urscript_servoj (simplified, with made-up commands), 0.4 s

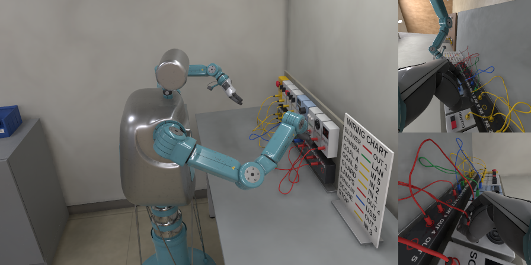R joints 67 15 -38 82 54 -67 -64, 661 -51 175, 67 0 -74, -1 100 0, 0, tips 20 39 104, 20 49 105, 6 43 66. L joints 75 100 -61 125 -57 44 91, 439 341 229, 67 0 -74, 0 100 0, 11, tips 17 -28 107, 17 -66 108, 6 -43 75. Torso joints 268. Base. Camera 131 -1368 921, 4 90 -44, 99 -9 -9
right: servoj([1.1659, 0.2586, -0.6640, 1.4335, 0.9477, -1.1775, -1.1230])
right: rq_move(255)
right: set_thumb([0.020, 0.039, 0.104])
right: set_index([0.020, 0.049, 0.105])
right: set_middle([0.006, 0.043, 0.066])
left: servoj([1.3154, 1.7386, -1.0654, 2.1730, -1.0020, 0.7699, 1.5805])
left: rq_move(225)
left: set_thumb([0.017, -0.028, 0.107])
left: set_index([0.017, -0.066, 0.108])
left: set_middle([0.006, -0.043, 0.075])
set_torso([0.268])
set_base([0.000, 0.000, 0.0000])

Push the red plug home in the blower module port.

right: servoj([1.1722, 0.2568, -0.6616, 1.4231, 0.9516, -1.1770, -1.1310])
right: set_thumb([0.018, 0.036, 0.104])
right: set_index([0.019, 0.056, 0.106])
right: set_middle([0.006, 0.044, 0.068])
left: servoj([1.3144, 1.7360, -1.0659, 2.1706, -1.0031, 0.7700, 1.5803])
left: set_thumb([0.017, -0.027, 0.107])
set_base([0.000, 0.000, 0.0001])
